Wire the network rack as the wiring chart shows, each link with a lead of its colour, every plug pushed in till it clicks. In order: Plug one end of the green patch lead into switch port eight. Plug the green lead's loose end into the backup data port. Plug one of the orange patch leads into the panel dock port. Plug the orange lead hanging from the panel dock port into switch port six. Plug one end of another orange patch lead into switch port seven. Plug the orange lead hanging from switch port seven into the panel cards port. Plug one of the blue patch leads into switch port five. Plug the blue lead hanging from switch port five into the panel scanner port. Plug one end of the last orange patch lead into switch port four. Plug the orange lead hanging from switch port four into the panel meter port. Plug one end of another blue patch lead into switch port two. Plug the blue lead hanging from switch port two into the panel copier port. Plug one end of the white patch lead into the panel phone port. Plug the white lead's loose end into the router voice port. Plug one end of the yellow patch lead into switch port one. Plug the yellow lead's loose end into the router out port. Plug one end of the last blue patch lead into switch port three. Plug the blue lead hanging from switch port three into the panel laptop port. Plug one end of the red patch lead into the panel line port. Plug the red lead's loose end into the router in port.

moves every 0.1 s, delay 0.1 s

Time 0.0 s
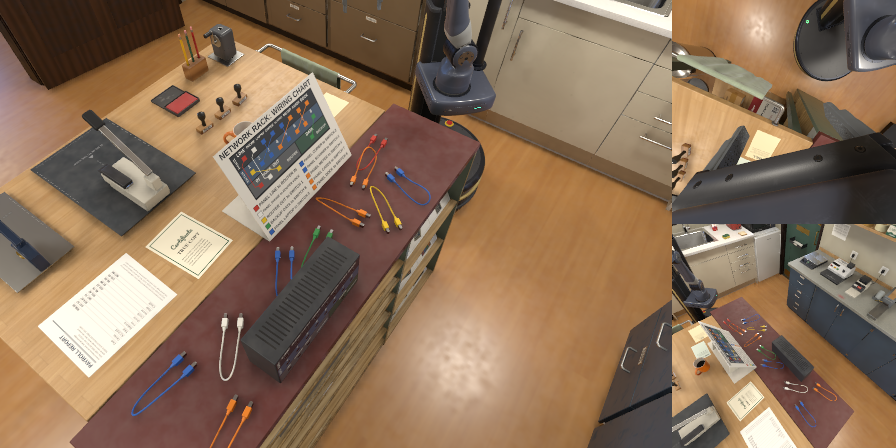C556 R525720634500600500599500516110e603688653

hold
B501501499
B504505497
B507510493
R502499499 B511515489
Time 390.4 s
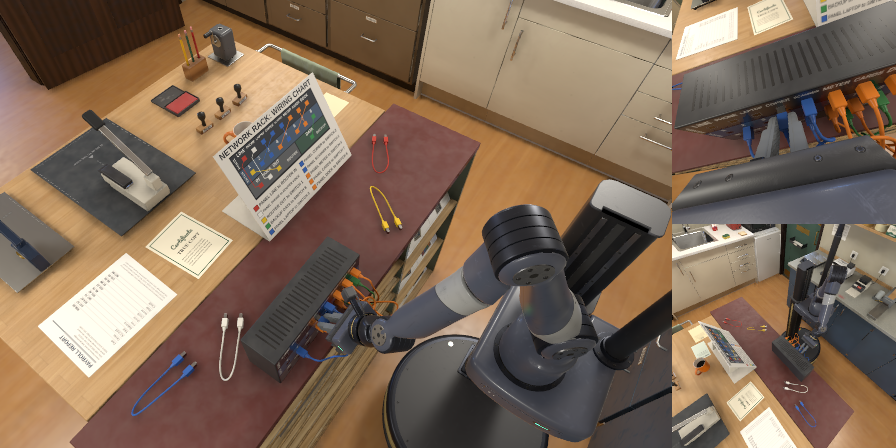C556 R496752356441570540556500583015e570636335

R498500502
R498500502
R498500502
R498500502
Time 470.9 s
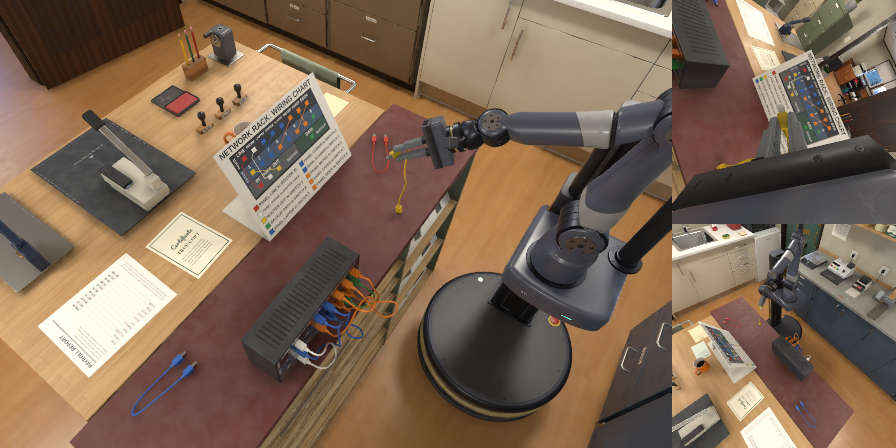C556 R539703444411545510462417541013e662641408

hold
hold
hold
hold
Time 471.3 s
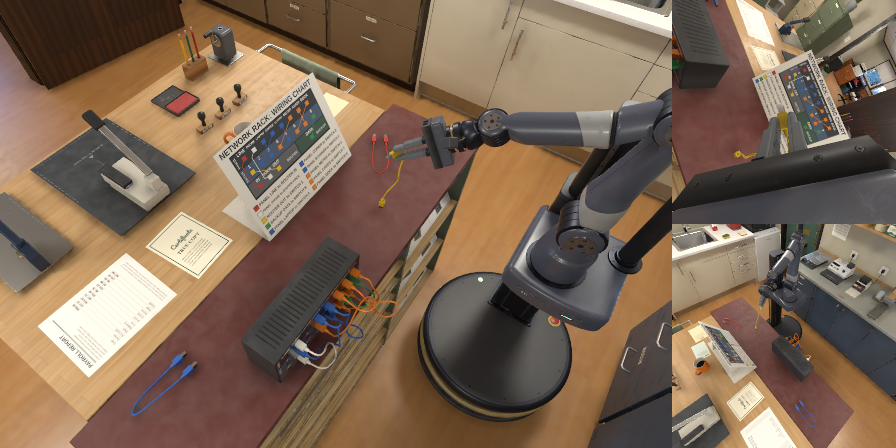C556 R539703444411545510462417541013e662641408

hold
hold
hold
hold
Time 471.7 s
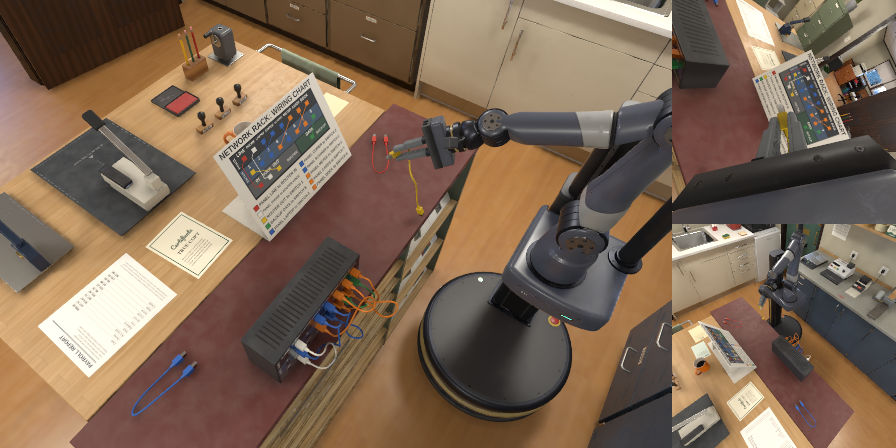C556 R539703444411545510462417541013e662641408

hold
hold
hold
hold
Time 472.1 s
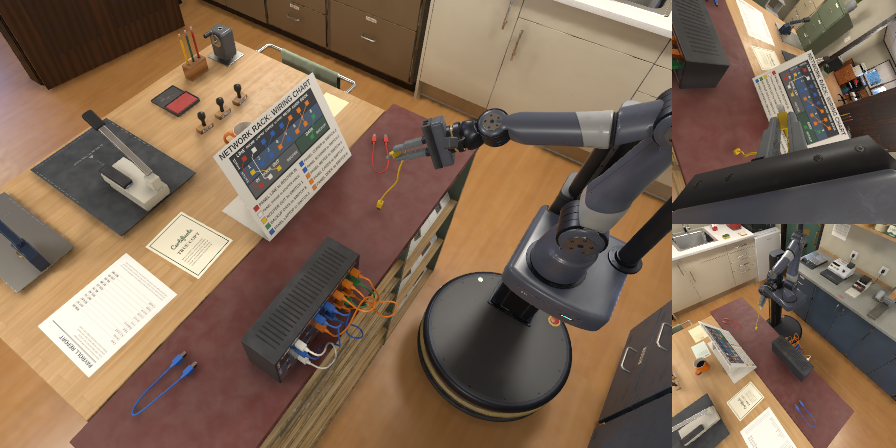C556 R539703444411545510462417541013e662641408

hold
hold
hold
hold
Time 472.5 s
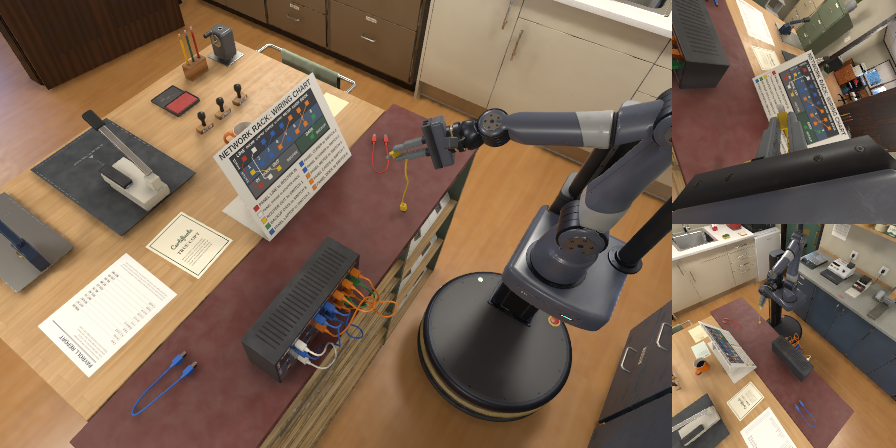C556 R539703444411545510462417541013e662641408

hold
hold
hold
hold
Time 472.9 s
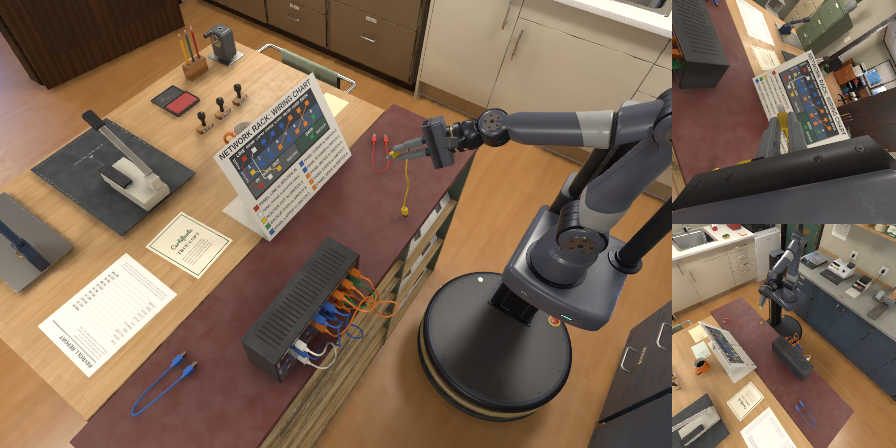C556 R539703444411545510462417541013e662641408

hold
hold
hold
hold
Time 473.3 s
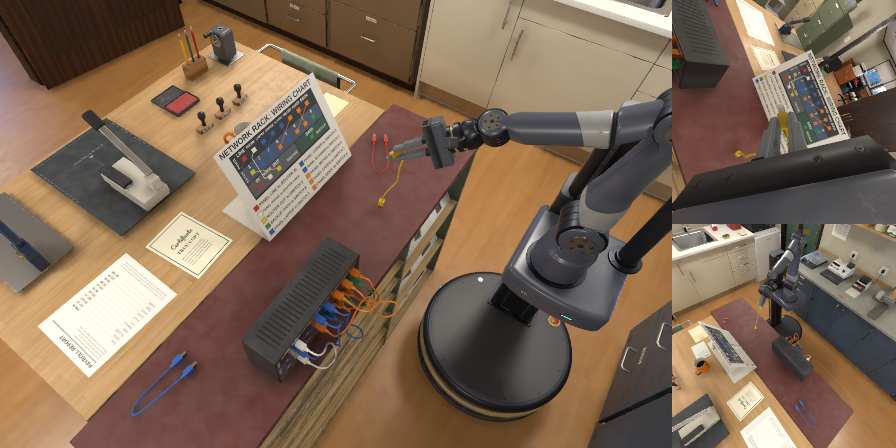C556 R539703444411545510462417541013e662641408

hold
hold
hold
hold
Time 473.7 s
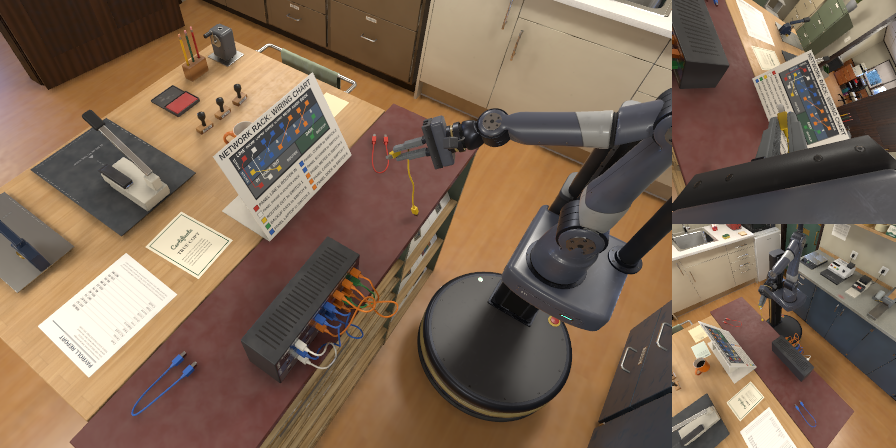C556 R539703444411545510462417541013e662641408

hold
hold
hold
hold
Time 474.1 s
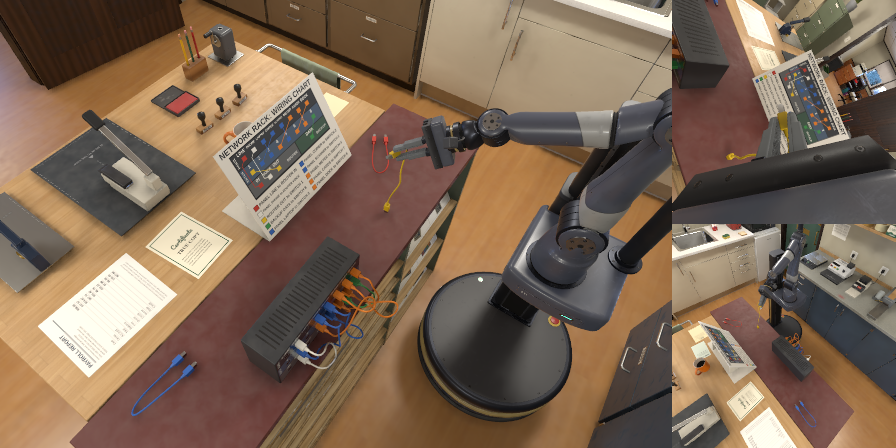C556 R539703444411545510462417541013e662641408

hold
hold
hold
hold
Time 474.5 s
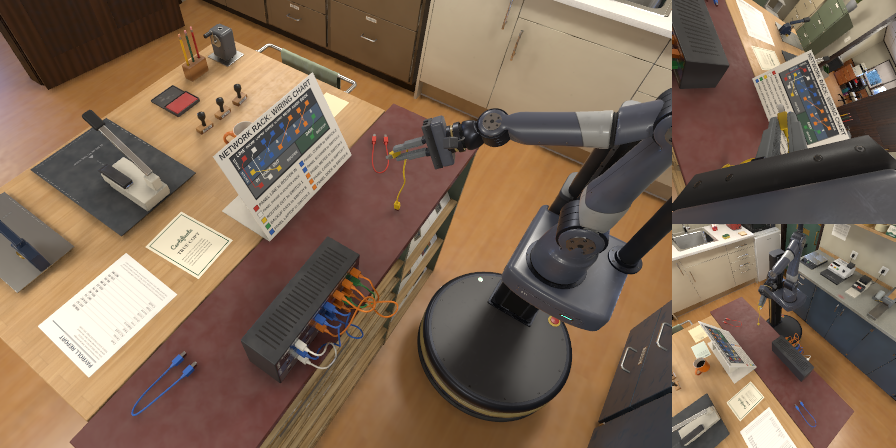C556 R539703444411545510462417541013e662641408

hold
hold
hold
hold
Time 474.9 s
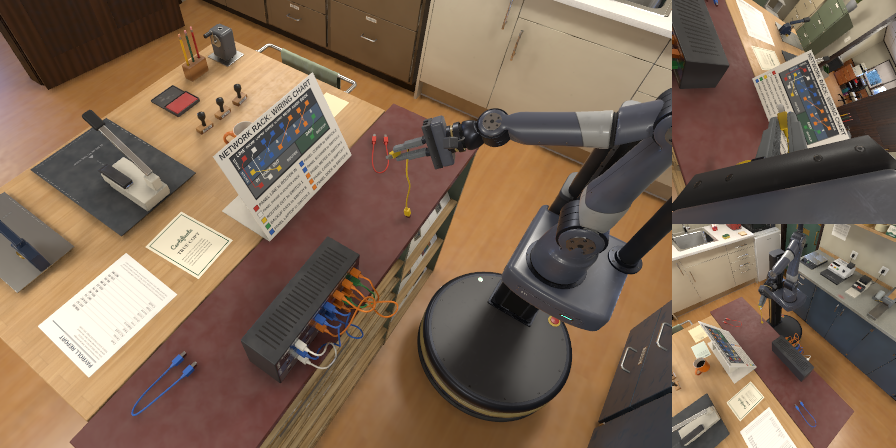C556 R539703444411545510462417541013e662641408

hold
hold
hold
hold
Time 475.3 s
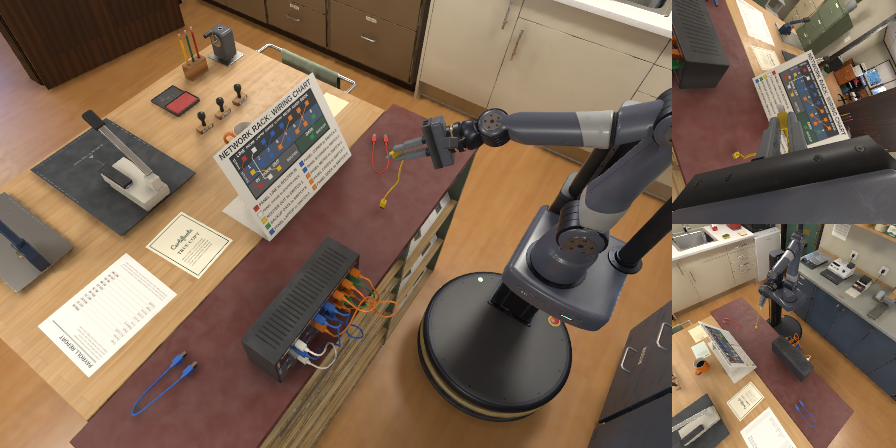C556 R539703444411545510462417541013e662641408

hold
hold
hold
hold
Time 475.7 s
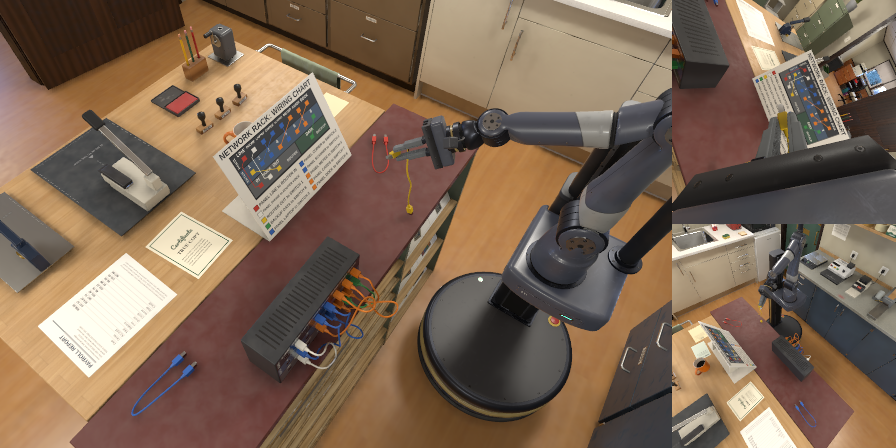C556 R539703444411545510462417541013e662641408

hold
hold
hold
hold
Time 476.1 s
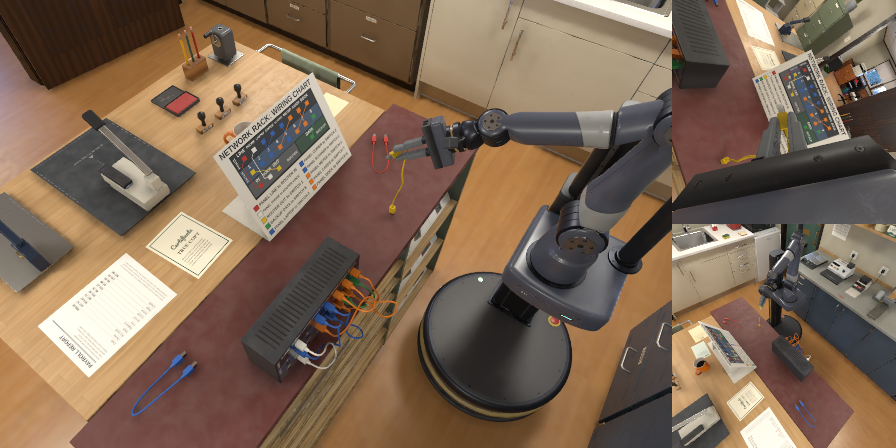C556 R539703444411545510462417541013e662641408

hold
hold
hold
hold
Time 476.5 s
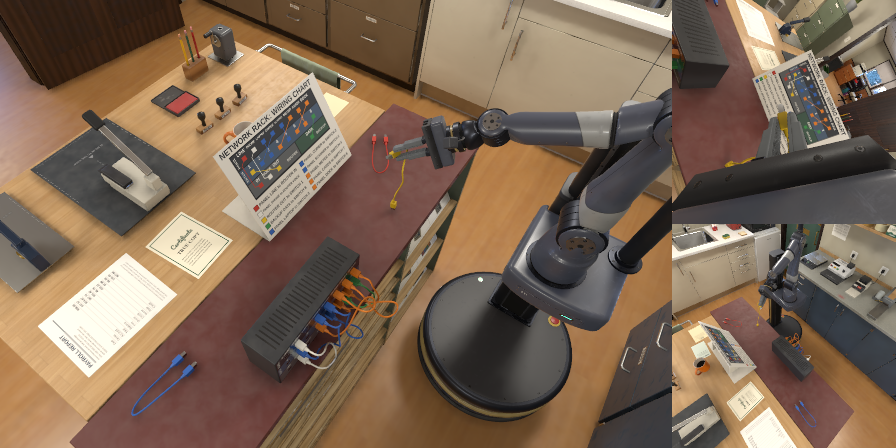C556 R539703444411545510462417541013e662641408

hold
hold
hold
hold
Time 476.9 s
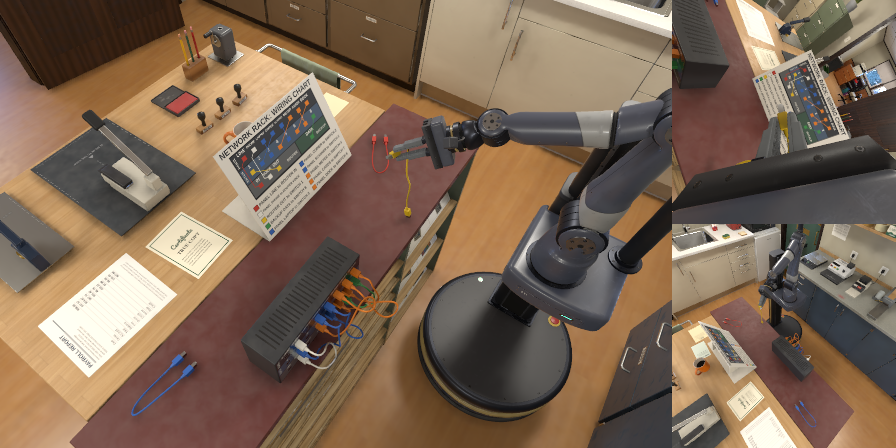C556 R539703444411545510462417541013e662641408

hold
hold
hold
hold
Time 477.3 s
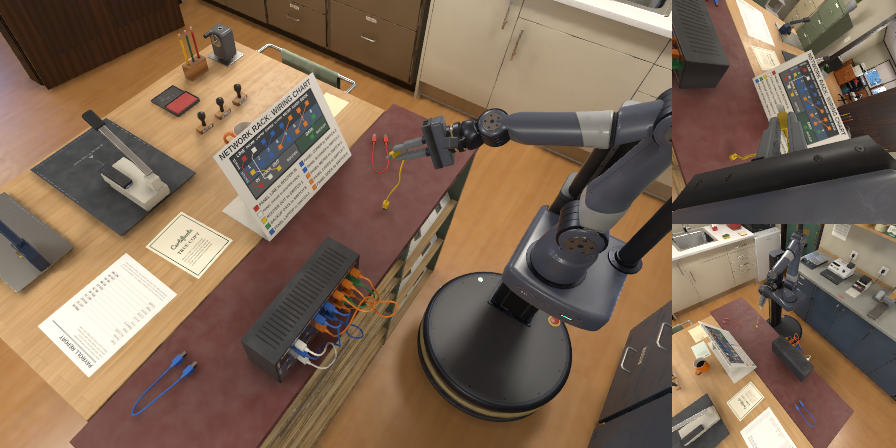C556 R539703444411545510462417541013e662641408

hold
hold
hold
hold
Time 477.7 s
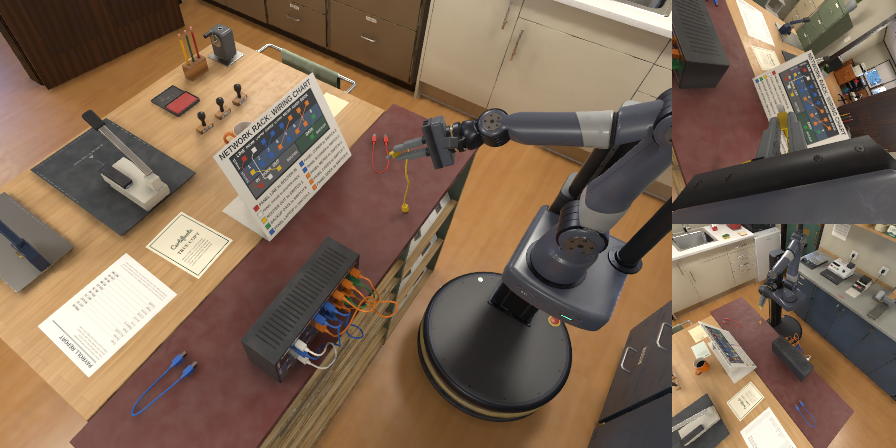C556 R539703444411545510462417541013e662641408

hold
hold
hold
hold
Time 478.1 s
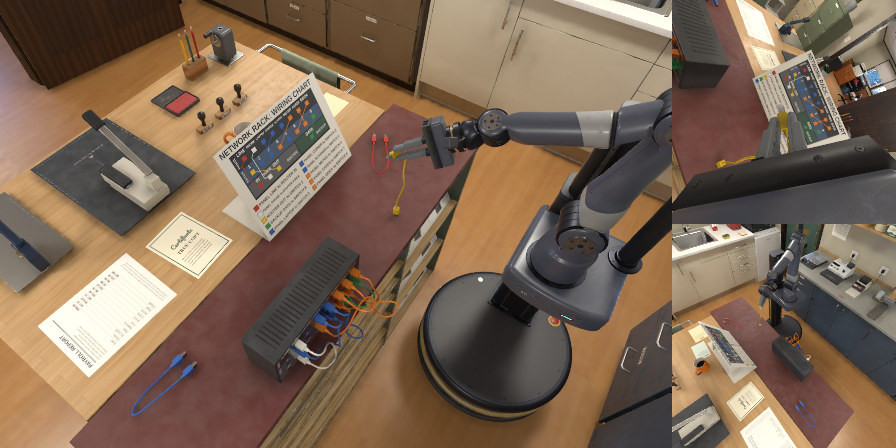C556 R539703444411545510462417541013e662641408

hold
hold
hold
hold
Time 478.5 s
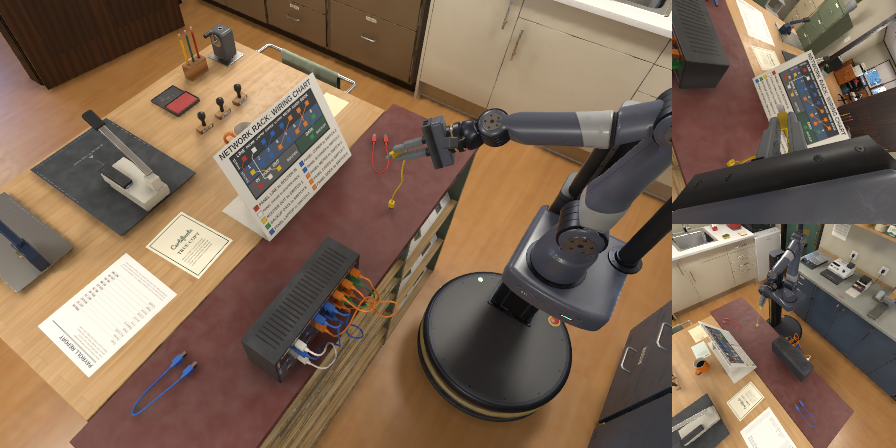C556 R539703444411545510462417541013e662641408

hold
R499499500501501501500
R496494500501502503500
R491486501502505506500
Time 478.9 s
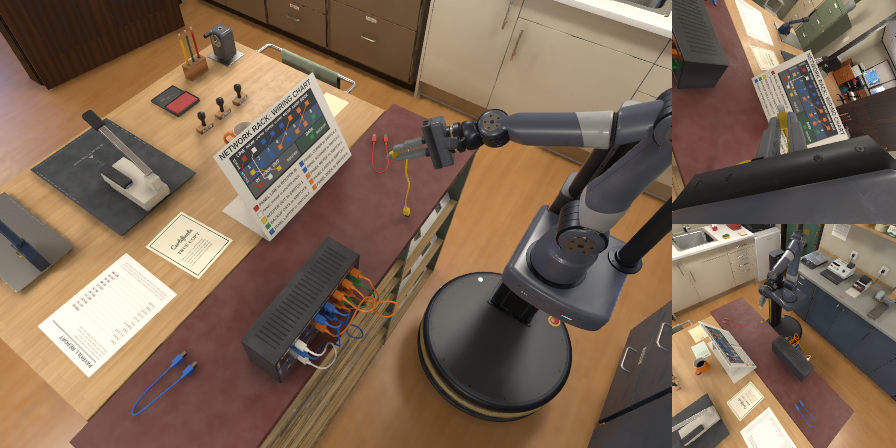C556 R539702444411544511463416541013e662641408

R487476502503509509500
R486469501503512512500
R488464500503513514500
R492465500502514513500
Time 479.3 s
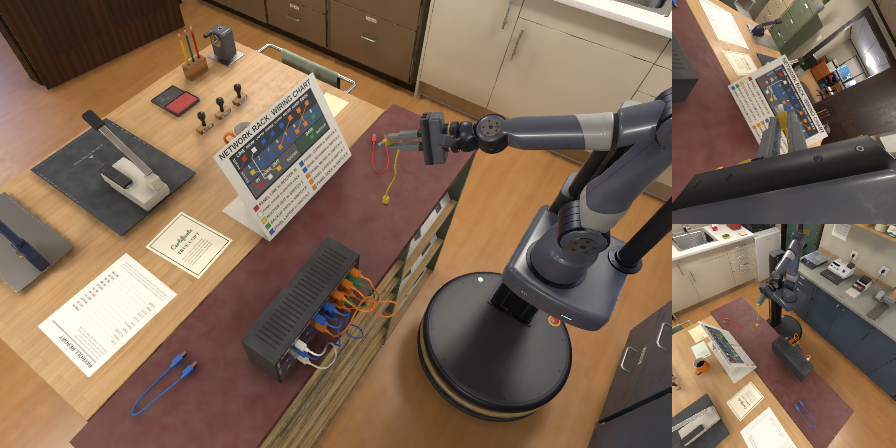C556 R534692445408531525481411541013e662641409

R495467499501513513500
R499475498500511510500
R500482498500508507500
R501491499
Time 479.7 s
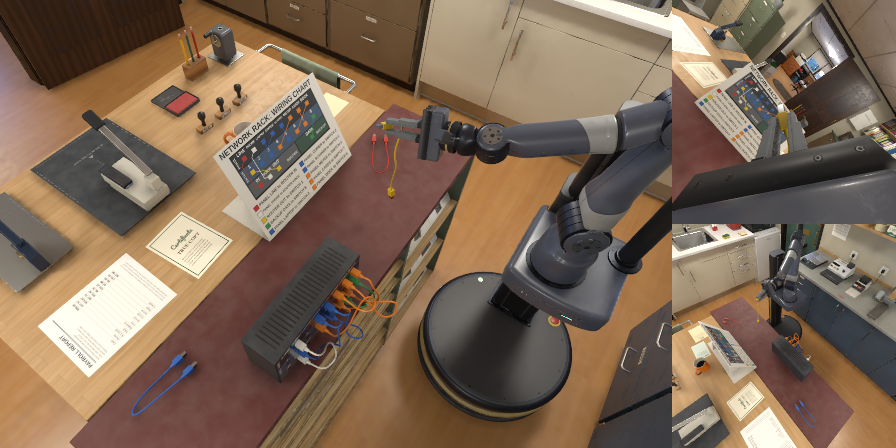C556 R532679444410515542504409542013e663641410

R500497500500501501500
hold
hold
hold
